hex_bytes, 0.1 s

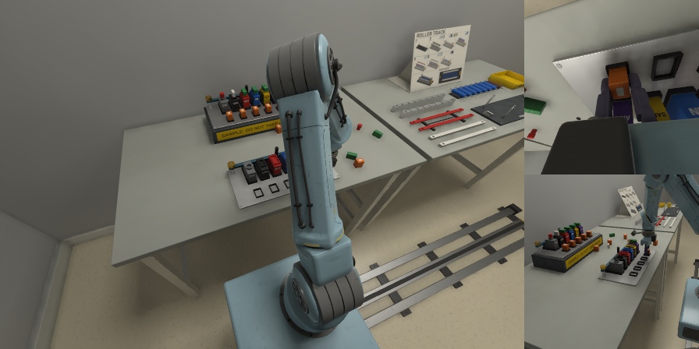R 222 583 510, 0 100 1, -94 0 -35, 23. Base. Head -20 50. Camera 616, 0 77 64, 100 0 0

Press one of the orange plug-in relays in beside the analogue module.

8008008008008008008F0800800800800800
